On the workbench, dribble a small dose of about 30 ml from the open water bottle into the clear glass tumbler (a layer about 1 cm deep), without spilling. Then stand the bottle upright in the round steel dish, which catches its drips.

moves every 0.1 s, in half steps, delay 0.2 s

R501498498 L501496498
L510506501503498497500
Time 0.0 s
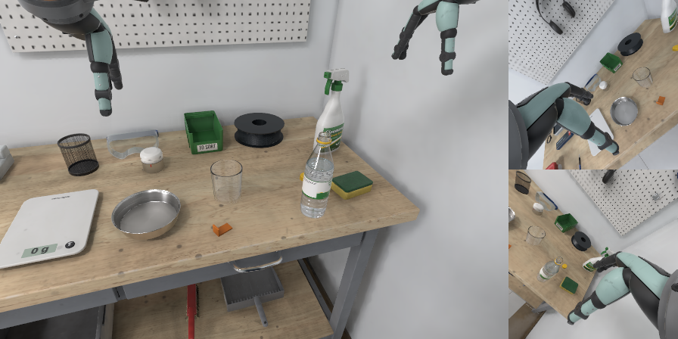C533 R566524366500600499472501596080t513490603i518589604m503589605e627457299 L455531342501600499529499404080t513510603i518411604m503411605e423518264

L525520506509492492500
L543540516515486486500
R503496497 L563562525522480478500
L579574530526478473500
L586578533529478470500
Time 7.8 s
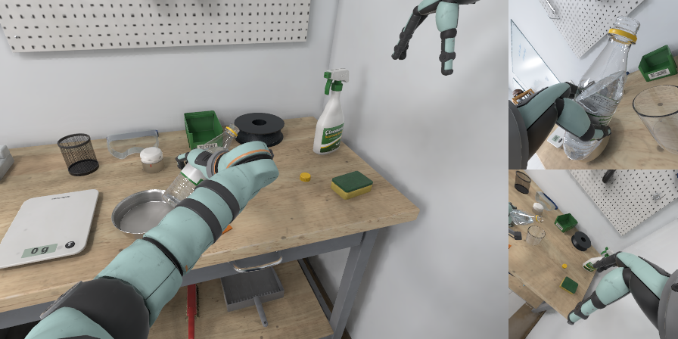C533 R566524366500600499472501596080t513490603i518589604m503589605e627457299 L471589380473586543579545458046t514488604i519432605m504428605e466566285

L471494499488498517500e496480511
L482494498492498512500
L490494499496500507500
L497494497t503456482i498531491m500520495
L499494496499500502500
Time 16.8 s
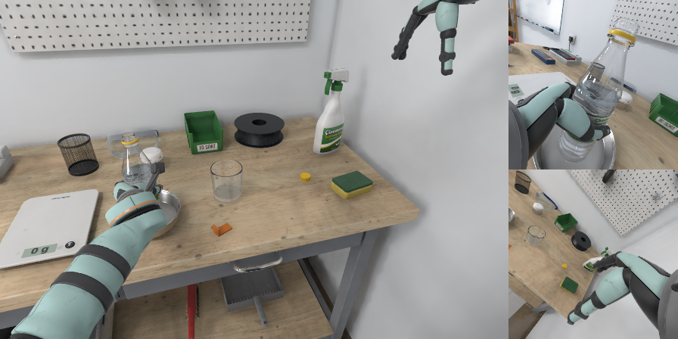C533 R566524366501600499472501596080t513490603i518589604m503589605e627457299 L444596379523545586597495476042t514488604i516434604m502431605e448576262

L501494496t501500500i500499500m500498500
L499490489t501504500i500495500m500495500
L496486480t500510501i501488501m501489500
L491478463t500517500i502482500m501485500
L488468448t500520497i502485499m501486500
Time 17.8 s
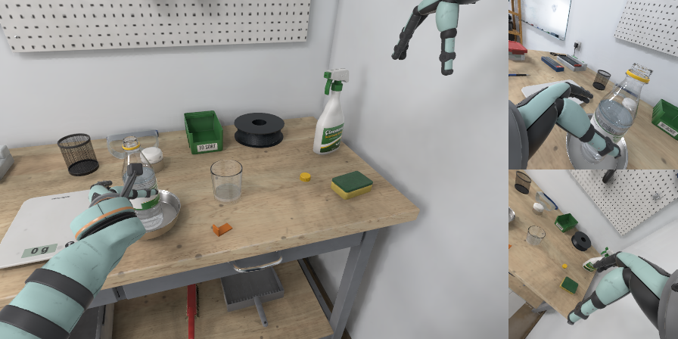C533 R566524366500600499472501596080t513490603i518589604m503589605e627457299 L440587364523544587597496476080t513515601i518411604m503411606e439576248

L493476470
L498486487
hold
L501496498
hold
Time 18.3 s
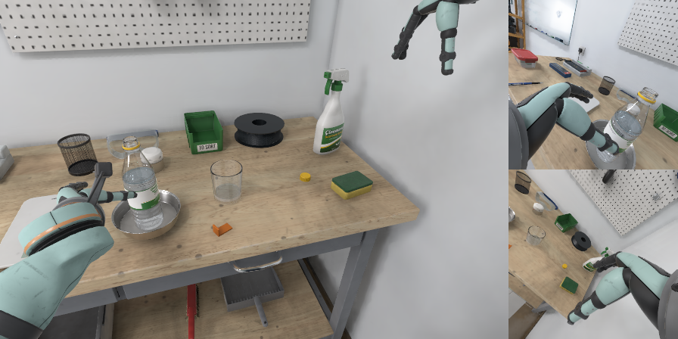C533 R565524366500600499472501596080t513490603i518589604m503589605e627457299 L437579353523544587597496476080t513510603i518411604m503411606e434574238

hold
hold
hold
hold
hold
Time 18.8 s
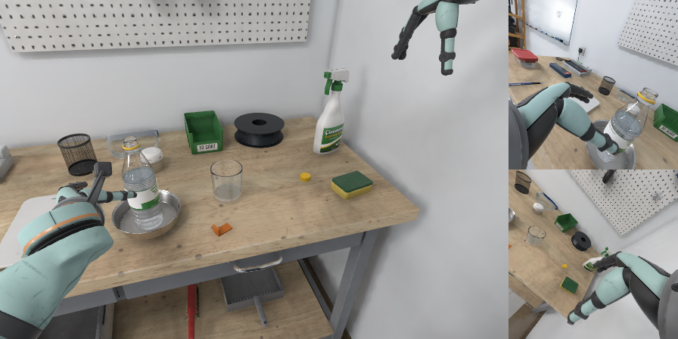C533 R565524366501600499472501596080t513490603i518589604m503589605e627457299 L437579353523544587597496476080t513510603i518411604m503411606e434574238

hold
hold
hold
hold
hold
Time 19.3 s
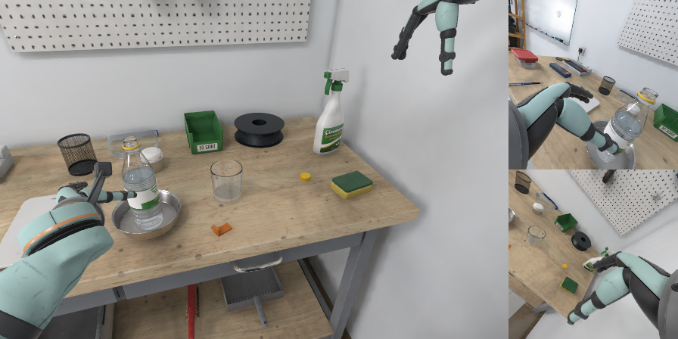C533 R565524366501600499472501596080t513490603i518589604m503589605e627457299 L437579353523544587597496476080t513510603i518411604m503411606e434574238

hold
hold
hold
hold
hold
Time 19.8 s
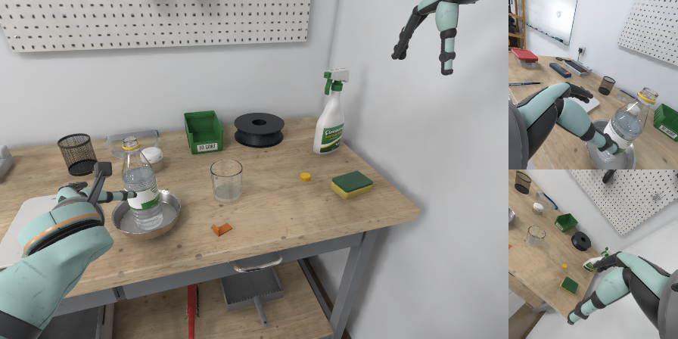C533 R565524366501600499472501596080t513490603i518589604m503589605e627457299 L437579353523544587597496476080t513510603i518411604m503411606e434574238

hold
hold
hold
hold
hold
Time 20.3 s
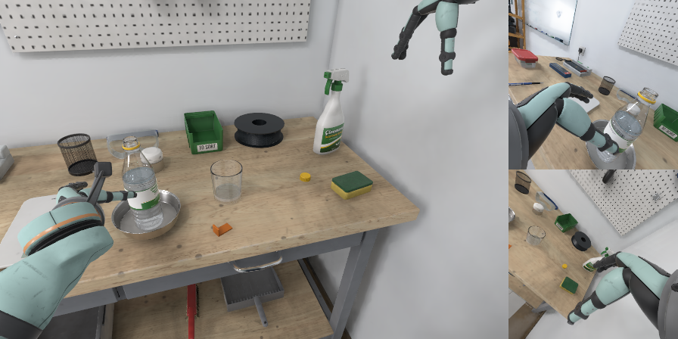C533 R565524366501600499472501596080t513490603i518589604m503589605e627457299 L437579353523544587597496476080t513510603i518411604m503411606e434574238

hold
hold
hold
hold
hold
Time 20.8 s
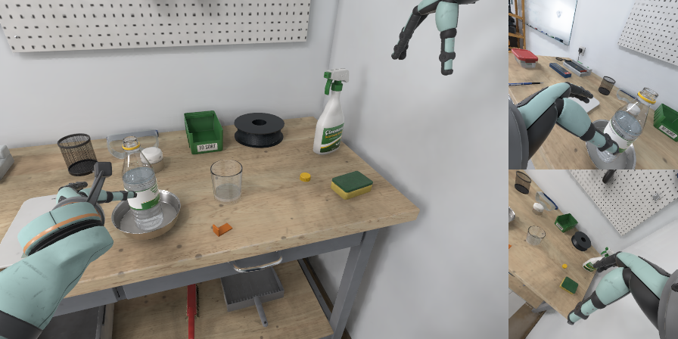C533 R565524366501600499472501596080t513490603i518589604m503589605e627457299 L437579353523544587597496476080t513510603i518411604m503411606e434574238

hold
hold
hold
hold
hold
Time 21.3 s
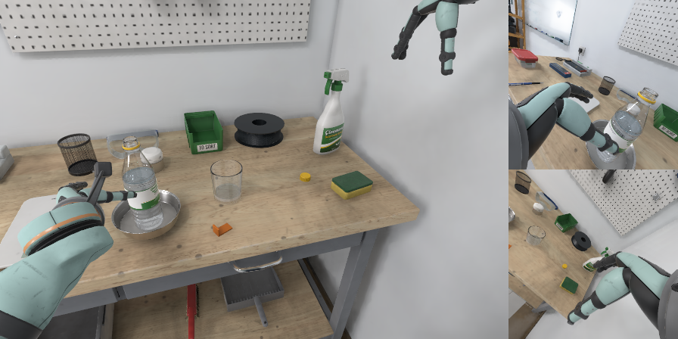C533 R565524366501600499472501596080t513490603i518589604m503589605e627457299 L437579353523544587597496476080t513510603i518411604m503411606e434574238

hold
hold
hold
hold
hold
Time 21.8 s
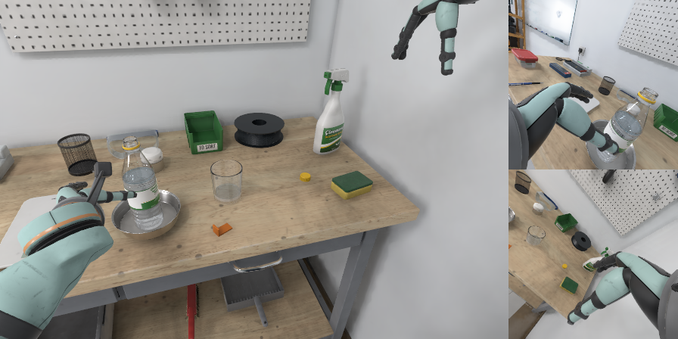C533 R565524366501600499472501596080t513490603i518589604m503589605e627457299 L437579353523544587597496476080t513510603i518411604m503411606e434574238

hold
hold
hold
hold
hold
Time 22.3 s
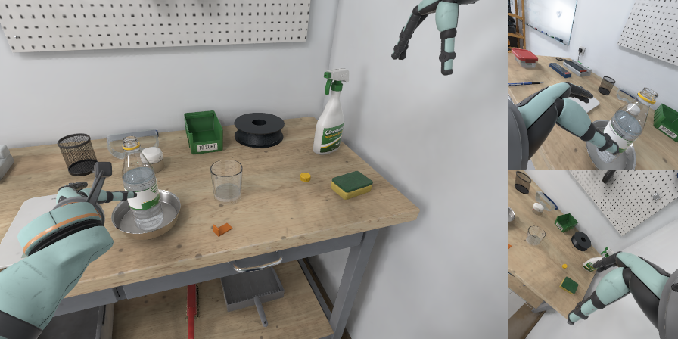C533 R565524366501600499472501596080t513490603i518589604m503589605e627457299 L437579353523544587597496476080t513510603i518411604m503411606e434574238

hold
hold
hold
hold
hold
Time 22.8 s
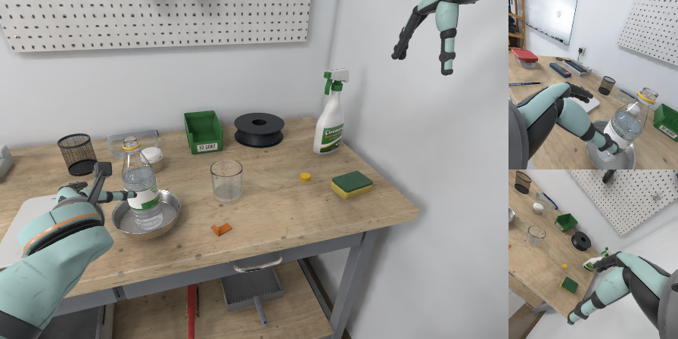C533 R565524366501600499472501596080t513490603i518589604m503589605e627457299 L437579353523544587597496476080t513510603i518411604m503411606e434574238

hold
hold
hold
hold
hold
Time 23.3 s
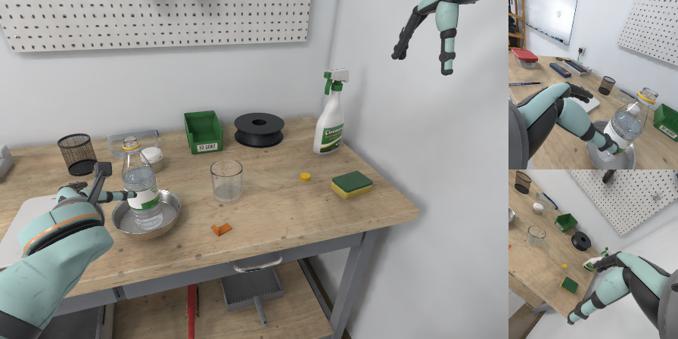C533 R565524366501600499472501596080t513490603i518589604m503589605e627457299 L437579353523544587597496476080t513510603i518411604m503411606e434574238

hold
hold
hold
hold
hold
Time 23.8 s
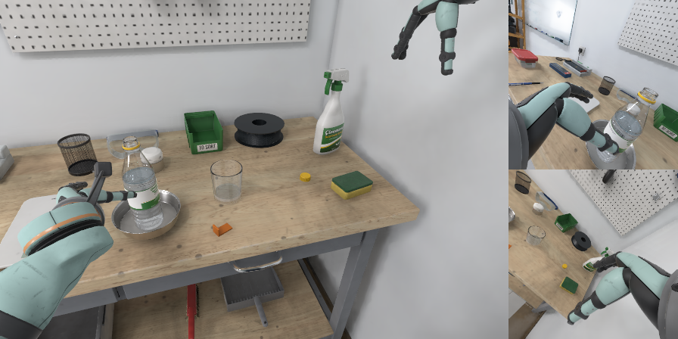C533 R565524366501600499472501596080t513490603i518589604m503589605e627457299 L437579353523544587597496476080t513510603i518411604m503411606e434574238

hold
hold
hold
hold
hold
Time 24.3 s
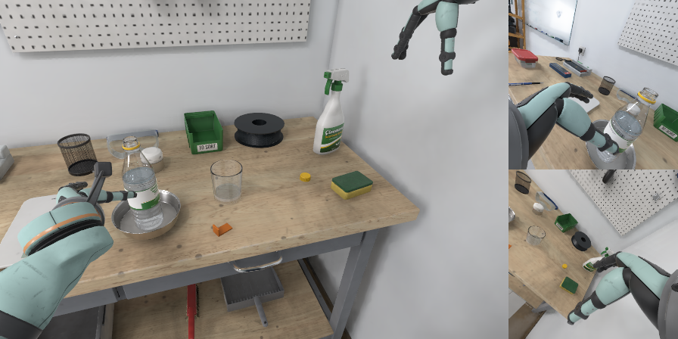C533 R565524366501600499472501596080t513490603i518589604m503589605e627457299 L437579353523544587597496476080t513510603i518411604m503411606e434574238

hold
hold
hold
hold
hold
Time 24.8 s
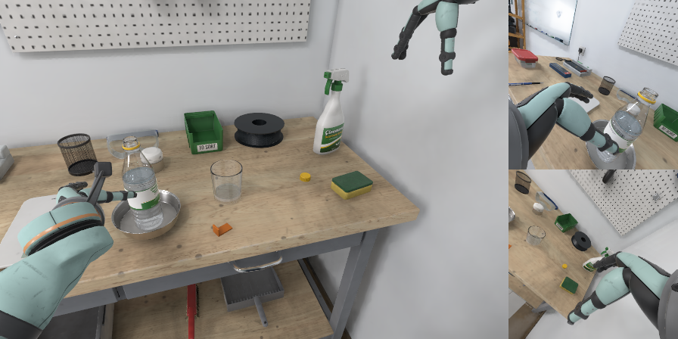C533 R565524366501600499472501596080t513490603i518589604m503589605e627457299 L437579353523544587597496476080t513510603i518411604m503411606e434574238

done
